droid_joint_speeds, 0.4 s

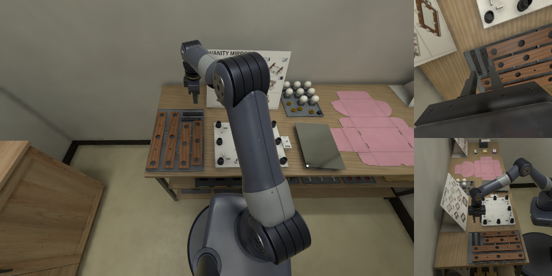R joints -34 54 49 0 77 -68, 556 332 965, -1 0 -100, -98 -19 1, 30. Torso joints 504. Base. Camera 9 168 1515, 52 10 -85, 20 -98 0

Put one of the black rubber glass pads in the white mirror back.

[-0.10, 0.45, -0.20, -0.01, -0.26, 0.09, 0.73, 0.000, 0.000, 0.000, 0.000]
